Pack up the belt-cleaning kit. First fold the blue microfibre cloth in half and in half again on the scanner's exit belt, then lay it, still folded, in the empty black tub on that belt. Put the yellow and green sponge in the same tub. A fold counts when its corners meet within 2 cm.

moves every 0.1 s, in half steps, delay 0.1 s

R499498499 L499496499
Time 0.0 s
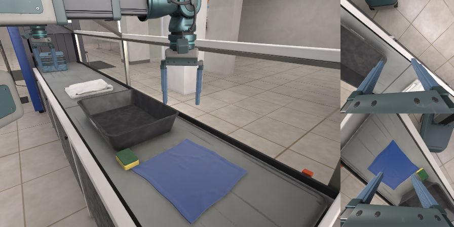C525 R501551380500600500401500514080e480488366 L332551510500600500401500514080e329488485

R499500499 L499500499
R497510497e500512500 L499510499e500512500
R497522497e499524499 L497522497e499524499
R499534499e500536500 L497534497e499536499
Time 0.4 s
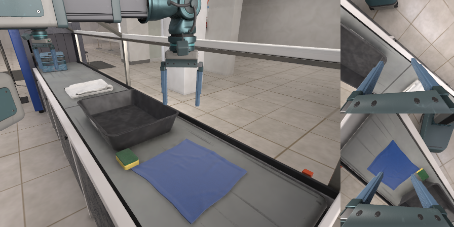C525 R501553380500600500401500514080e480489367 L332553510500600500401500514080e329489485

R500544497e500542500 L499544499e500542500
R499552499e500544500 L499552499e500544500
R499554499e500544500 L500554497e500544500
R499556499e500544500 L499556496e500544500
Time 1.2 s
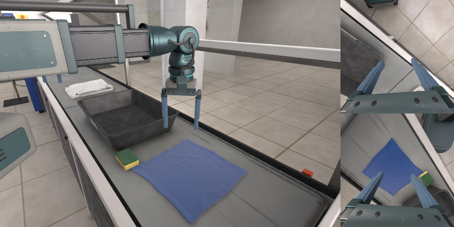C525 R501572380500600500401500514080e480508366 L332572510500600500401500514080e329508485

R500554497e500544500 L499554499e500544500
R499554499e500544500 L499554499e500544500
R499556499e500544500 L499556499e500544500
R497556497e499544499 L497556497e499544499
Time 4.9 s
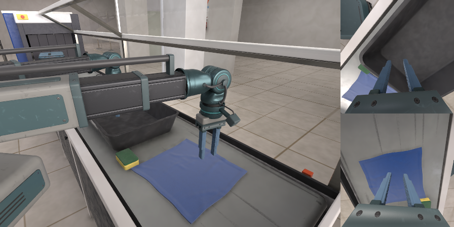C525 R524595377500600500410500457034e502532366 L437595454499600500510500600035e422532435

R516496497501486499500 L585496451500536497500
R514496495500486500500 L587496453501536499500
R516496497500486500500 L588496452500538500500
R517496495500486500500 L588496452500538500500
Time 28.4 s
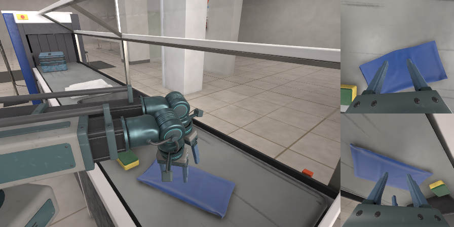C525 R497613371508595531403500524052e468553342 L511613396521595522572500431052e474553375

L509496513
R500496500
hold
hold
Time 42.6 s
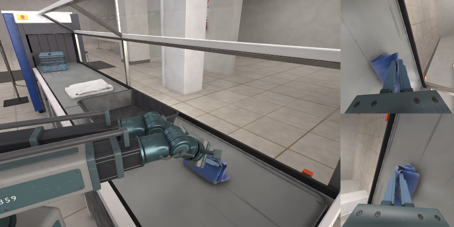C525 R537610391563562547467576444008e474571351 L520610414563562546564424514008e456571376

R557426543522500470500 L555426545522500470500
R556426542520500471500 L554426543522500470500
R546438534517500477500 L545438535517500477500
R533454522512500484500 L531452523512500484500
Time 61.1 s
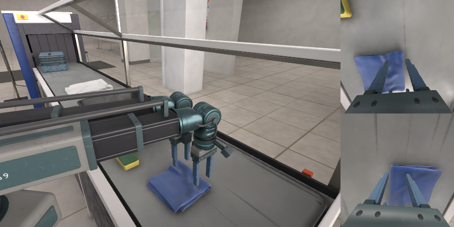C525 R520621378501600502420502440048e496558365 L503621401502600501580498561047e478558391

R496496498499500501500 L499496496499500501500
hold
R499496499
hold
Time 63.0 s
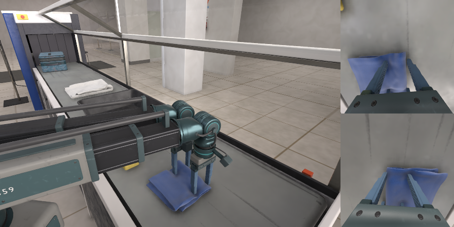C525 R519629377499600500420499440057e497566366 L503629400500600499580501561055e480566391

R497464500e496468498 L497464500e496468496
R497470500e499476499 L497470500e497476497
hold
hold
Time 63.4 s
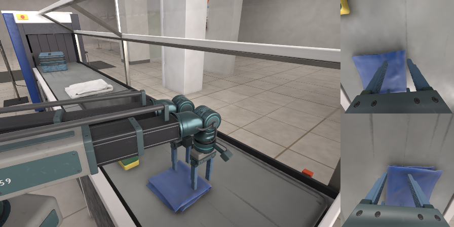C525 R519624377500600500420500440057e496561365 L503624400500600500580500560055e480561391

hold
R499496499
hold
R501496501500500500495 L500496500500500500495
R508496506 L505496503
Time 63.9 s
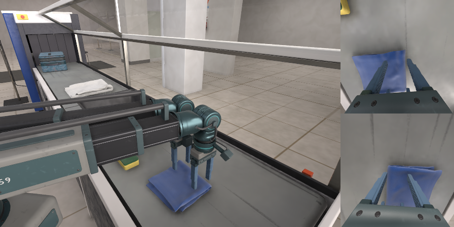C525 R519624377500600500420500440057e496561365 L503624400500600500580500560055e480561391

R509496508 L508496506
hold
R500496500500500500497 L499496501500500500495
hold
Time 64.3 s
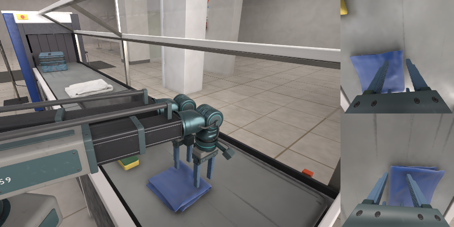C525 R521624378500600500420500440049e498561366 L505624401500600500580500560048e481561392

hold
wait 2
R497500500 L499500499
R497512500e500516500 L499512499e501516499
R499524499e500528500 L499524499e501528499
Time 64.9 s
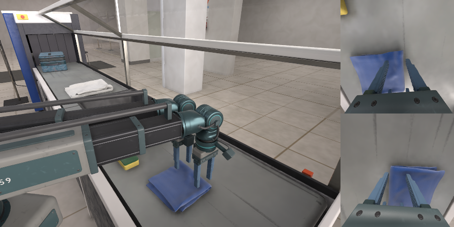C525 R521625378500600500420500440049e498562367 L505625401500600500580500560048e481562392

R500526500e501530499 L499528499e501530499
R499518499e500522500 L499518499e501522499
R499504499500500500497
hold
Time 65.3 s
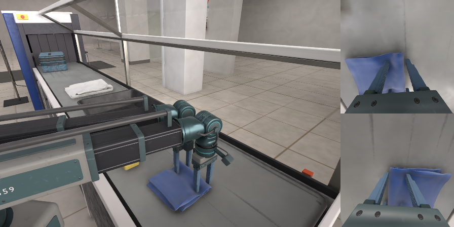C525 R521629378500600500420500440048e498567367 L504629401500600500580500561047e481567392

hold
hold
hold
hold
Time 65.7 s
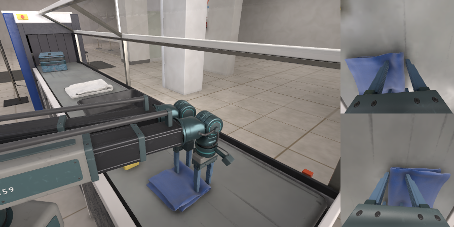C525 R521629378499600499420499440047e499567367 L505629401499600500580501560048e482567392

L500498500
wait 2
R501500501502500496503
R501500501502500496494 L500500500503500497494
hold
R500498500501500499494
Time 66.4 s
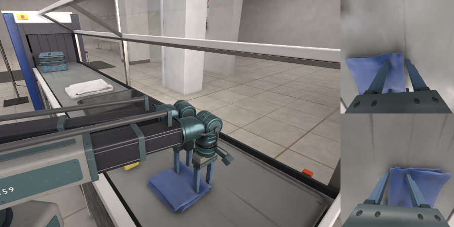C525 R521629378499600500420499440049e499567367 L505629401499600500580501560048e482567392

hold
R503500503503500497494 L500500500500500497500
L503500503500500497494
hold
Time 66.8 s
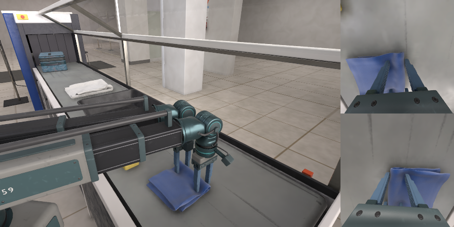C525 R521629378499600500420499440043e499567367 L504629401499600499580502560038e482567392

L507500505503500497494
hold
R507500505502500496494 L505500506502500496494
hold
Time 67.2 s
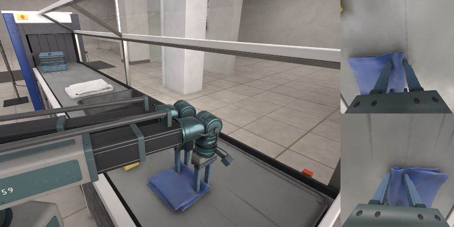C525 R520629378499600499420498440033e499567367 L504629401499600499580502560029e482567392

R507500505502500496494 L505500506503500497494
hold
R507500505503500497494 L505500506503500497494
hold
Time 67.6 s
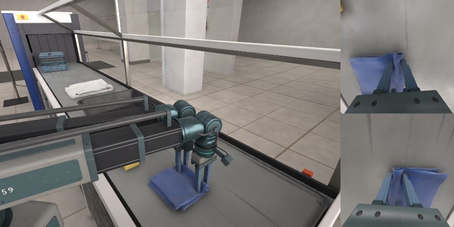C525 R520629378499600499420499440026e499567367 L504629401499600499580502560022e482567392

R507500505502498496494 L505500506502500496494
hold
R507500505502500496494 L504500504503500497494
hold
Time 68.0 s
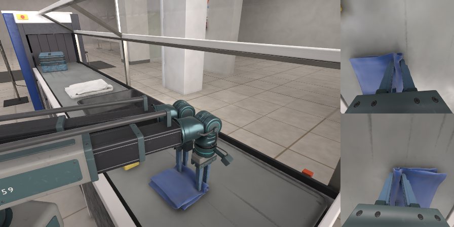C525 R520629378499600499420499439020e499567367 L504629401500600499580501560016e481567392

L505500506501498499495
hold
R507500505501500499494
hold
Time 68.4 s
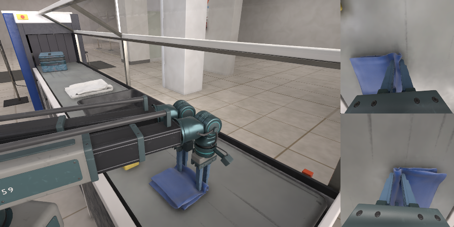C525 R520629378499600499420499440018e498567367 L504629401499600499580501560014e482567392

R505500503 L504500504503500497495
R503500503 L503500503
R501500501502500496494 L500500503
L500500503
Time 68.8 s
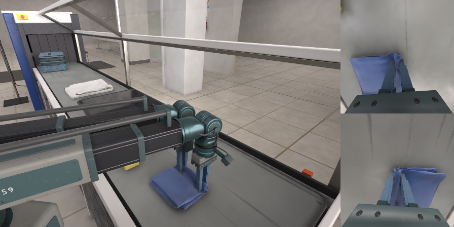C525 R520629378499600499420499440017e499567367 L504629401500600500580500560013e481567391

R500500500 L499500501501500499496
L497500500
R499500499501500499494 L497500500500500500504
R497500497 L496500498
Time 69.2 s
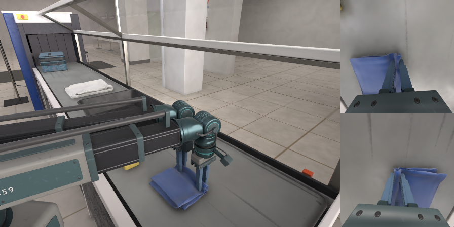C525 R520629378500600500420500439016e498567366 L504629400500600500580500560011e480567391

R497500497 L494500500500500500504
R495500497 L493500498
R493500495 L493500498
L492500497
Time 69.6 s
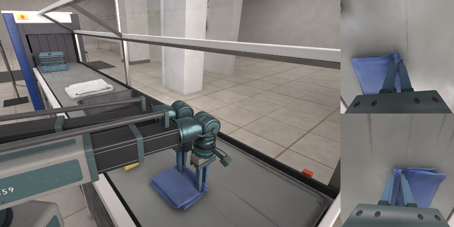C525 R520629378501600501420501439016e497567366 L504629400501600500580499560010e480567391

R492500494499500501504 L490500495
R491498492 L490500495
R489498491 L490498495
R489498491 L488498495
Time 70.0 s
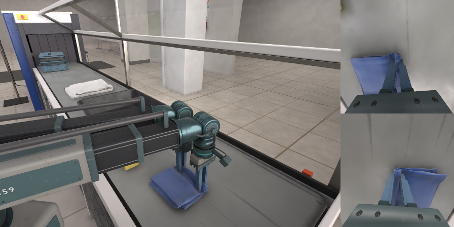C525 R520629378501600501421502439015e497567365 L503629400501600500580499560010e479567390

R488500489 L488500495
R488500489 L488500495
R487498488 L488498495
L488498495
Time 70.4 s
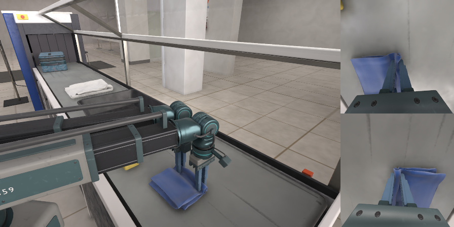C525 R519629377502600501421502439015e496567365 L503629399502600500580498560010e479567390

R488500489 L489500494
R488500489
R488498489497502503504
hold
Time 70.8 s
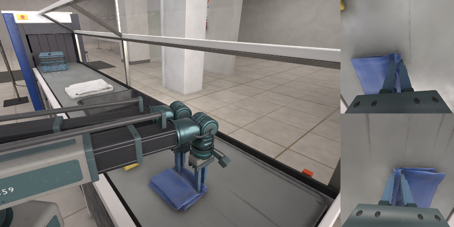C525 R519629377502600502420502439015e495567364 L502629399502600501580498560010e478567389

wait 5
R489496491 L490496495
R489490491e497490497 L490490495e497490497
R489484491e497486497 L492484497e497486497
R492484491e499488499 L493484498e499488499
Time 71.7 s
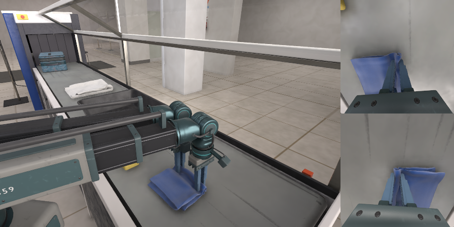C525 R518629377501600501420502440014e495566364 L502629399501600500580499560010e478566389

hold
R497494497500500500504
L497496500
hold
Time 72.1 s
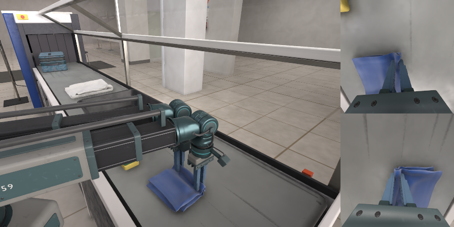C525 R518627376500600501420501440013e494564364 L501627399500600500580500560010e477564389

hold
L497496500
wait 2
R511496509 L511496509
R526496520 L524496519
R532496525 L532496525
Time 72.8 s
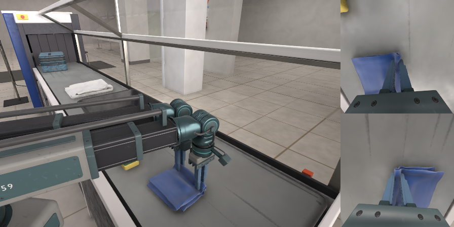C525 R519627377500600501420501440013e495564364 L503627400500600500580500560010e478564390

R531496523 L530496525
R523496517 L523496520
R516496512 L516496512
hold
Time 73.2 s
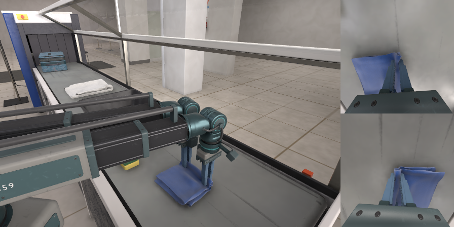C525 R525627382500600501420500440013e502564369 L509627405500600500580500560010e485564394

L501496501
hold
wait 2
R499494499 L499494499
R499486499e503490503 L499486499e501490499
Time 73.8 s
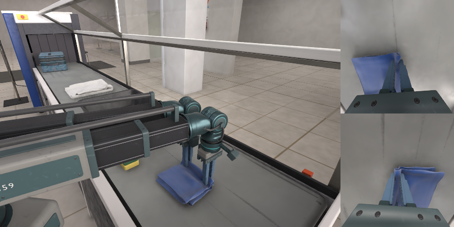C525 R526627382500600501420501440013e503564370 L510627405500600500580500560010e486564395

R500472500e503478503 L497472500e501478499
R499458499e503464503 L497458500e501464499
R499446499e503456503 L497446500e501456499
R499438499e501454501 L499438499e503454500
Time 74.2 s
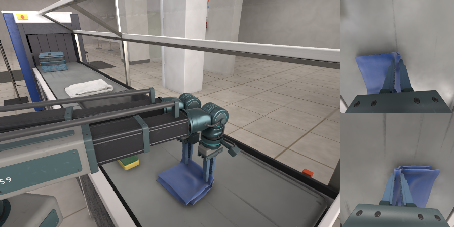C525 R526623382500600501420501440013e503560370 L510623405500600500580500560010e486560395

R499438499e503456503 L499438499e503456500
R499438499e501456501 L499438499e503456500
R499436499e503456503 L497436500e501456499
R499438499e503456503 L497438500e501456499
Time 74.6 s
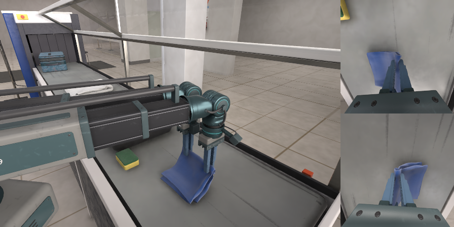C525 R526613382500600501420501440013e503550370 L510613405500600500580500560010e486550395

R497438500e501456501 L497438500e503456500
R497438500e501456501 L499438499e503456500
R499438499e503456500 L499438499e503456500
R497438497e503456500 L499438499e503456500
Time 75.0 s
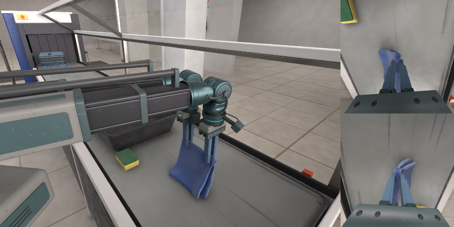C525 R526603382500600501420501440013e503540370 L510603405500600500580500560010e486540395

R497440497e503456500 L497440500e503456500
R499448499e504456502 L497448500e503456500
R499462499e504466502 L497462500e503466500
hold
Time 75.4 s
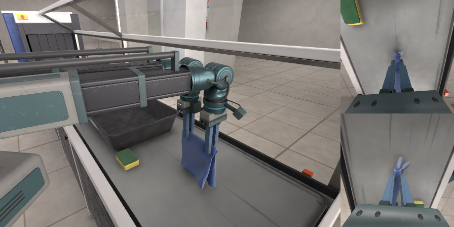C525 R526593382500600501420501440013e503530370 L510593405500600500580500560010e486530395

hold
L499498499
hold
hold
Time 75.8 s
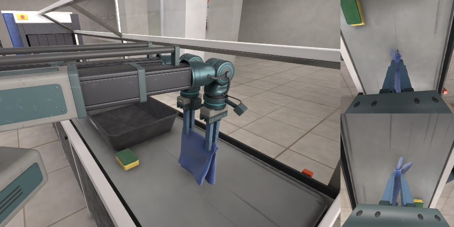C525 R526591382500600501420501440013e503528370 L510591405500600500580500560010e486528395

hold
R466494477499500501500 L465494475
R434494452499498501500 L432494450500498503500
R417494440499498501500 L414494439
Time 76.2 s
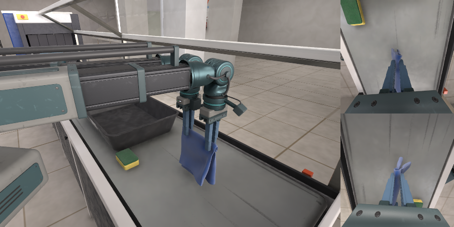C525 R524591381500600500420500440013e501528368 L507591403500600500580500560010e484528393

R417496440 L417496440499498501500
R421496441497498503500 L420496443499498501500
R421496441 L420496443497498503500
R423496443 L420496443
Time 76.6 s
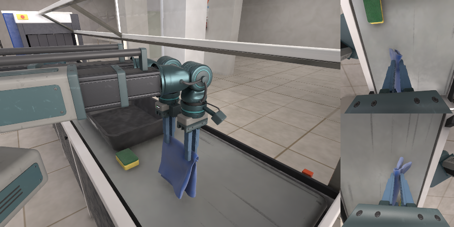C525 R506591368499600499421499439013e484528357 L490591391499600499579501561010e467528382

R424496444497498503500 L423496443500498503500
R439496455 L436496455500498503500
R457496469 L457496469
R478496484 L478496484
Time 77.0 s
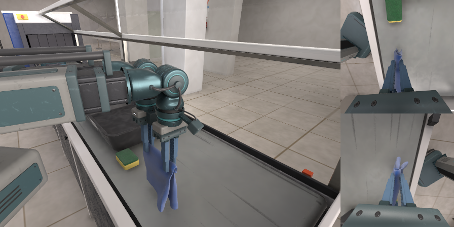C525 R491591357498600498422497438013e469528347 L474591379498600499578502562010e452528372

hold
hold
hold
hold
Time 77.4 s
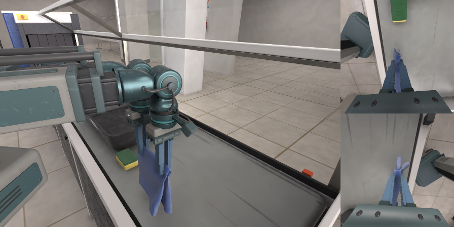C525 R489591355498600498422497438013e467528346 L472591377497600498578503562010e449528370

hold
hold
hold
hold
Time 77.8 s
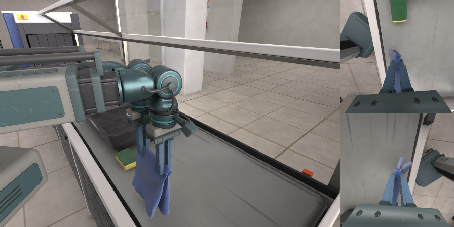C525 R489591355498600498422497438013e467528346 L472591377497600498578503562010e449528370

L497498500
R497506500e501508499 L497506500e501508501
R497520500e501524499 L497520500e501524501
R499534499e501536499 L499536499e501536501
